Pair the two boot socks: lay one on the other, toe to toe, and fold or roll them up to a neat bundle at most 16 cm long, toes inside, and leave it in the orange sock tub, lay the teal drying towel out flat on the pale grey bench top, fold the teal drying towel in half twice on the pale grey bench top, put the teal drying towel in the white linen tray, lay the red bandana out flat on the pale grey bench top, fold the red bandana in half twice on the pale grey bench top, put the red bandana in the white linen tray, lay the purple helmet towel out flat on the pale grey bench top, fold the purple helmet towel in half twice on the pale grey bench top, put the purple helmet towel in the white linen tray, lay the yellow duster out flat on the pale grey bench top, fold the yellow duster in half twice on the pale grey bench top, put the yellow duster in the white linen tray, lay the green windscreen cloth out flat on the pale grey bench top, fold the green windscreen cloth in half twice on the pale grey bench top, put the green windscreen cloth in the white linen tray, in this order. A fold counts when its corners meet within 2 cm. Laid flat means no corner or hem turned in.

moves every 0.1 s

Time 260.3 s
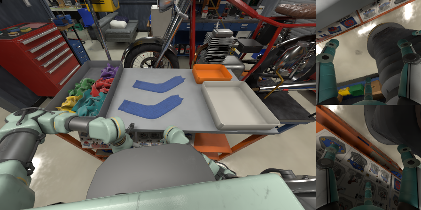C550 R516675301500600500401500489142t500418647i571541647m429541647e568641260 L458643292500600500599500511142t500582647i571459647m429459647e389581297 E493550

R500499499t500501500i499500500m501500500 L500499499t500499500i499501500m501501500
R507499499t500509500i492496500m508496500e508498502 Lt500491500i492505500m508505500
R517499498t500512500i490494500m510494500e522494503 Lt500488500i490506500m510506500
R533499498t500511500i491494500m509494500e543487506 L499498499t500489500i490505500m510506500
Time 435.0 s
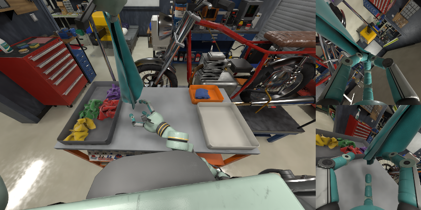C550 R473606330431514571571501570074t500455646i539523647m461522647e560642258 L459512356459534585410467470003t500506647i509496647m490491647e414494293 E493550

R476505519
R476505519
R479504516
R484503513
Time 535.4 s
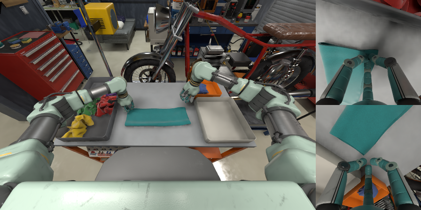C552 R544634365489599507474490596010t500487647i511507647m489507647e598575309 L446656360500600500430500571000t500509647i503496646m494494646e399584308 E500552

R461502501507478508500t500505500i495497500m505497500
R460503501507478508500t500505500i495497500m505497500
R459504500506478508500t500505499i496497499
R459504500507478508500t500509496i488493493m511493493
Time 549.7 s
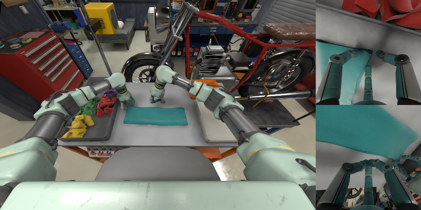C552 R492639365474597505405474518000t500495646i505503647m495503647e563585319 L443655370501600500430500571042t500529647i525486647m475485647e404583311 E500552

R536494496499499496500 L500485499500499500500
R535495496498499492500 L501484497500498500500
R534495497498500489500 L501483495500496500500
R535496497498500487500 L501482493500496500500
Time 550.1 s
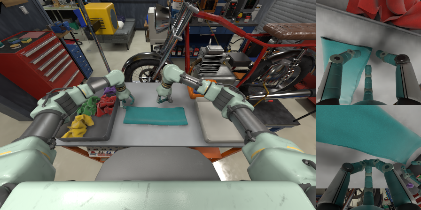C552 R504637364481598503403480517000t500495646i505503647m495503647e570583318 L442651369501600500428500570042t500529647i525486647m475485647e402581311 E500552

R535495496498500486500 L502480492500495500500
R535495496498500487500 L502480491500496500500
R530496496498500489500 L503482491500496500500
R523497497498500491500 L502486493
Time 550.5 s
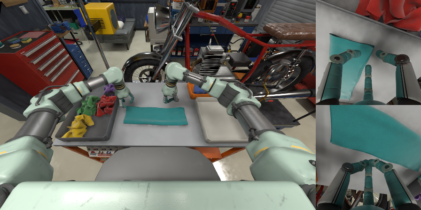C552 R515636363495600501402495518000t500495646i505503647m495503647e574578319 L443645367501600500425500566042t500529647i525486647m475485647e400578311 E500552

R514498497 L501491495
L500495497
hold
hold
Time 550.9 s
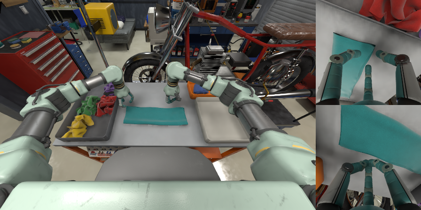C552 R519636363500600500402500518000t500495646i505503647m495503647e574576319 L443643366501600500424500565042t500529647i525486647m475485647e398577310 E500552

hold
hold
R500499499
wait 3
R499498498500502500500t500528479i465479464m535479464 L499491498500496500500
R499497497500505500500t500515488i477486478m523486478 L497482497500492500500
R498496495500508500500t500487499i505503496m495502496 L493469496500487500500
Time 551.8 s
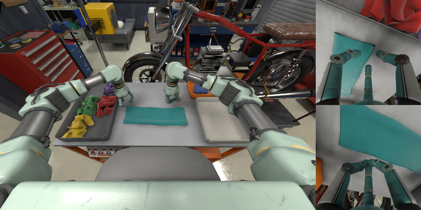C552 R518636362500600500402500520000t500495646i505503647m495503647e574576319 L442641366501600500422500563042t500529647i525486647m475485647e398575310 E500552

R497494494500510500500t500471501i527515500m473515500 L491461495500483500500
R496494494500512500500i529517502m471517502 L488457494500481501500
R496493494501512500500t500476502 L488457494500480501500
R496495494500510500500m488507500 L490463495500483500500
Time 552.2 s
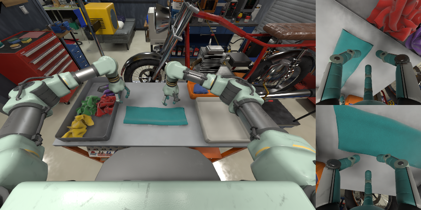C552 R517635361500600500405500530047t500468647i527515647m473515647e574575320 L440631365500600500413500549042t500529647i525486647m475485647e393567310 E500552

R498495495500508500500 L493471496500487500500
L496482497500492500500
R500497498
hold
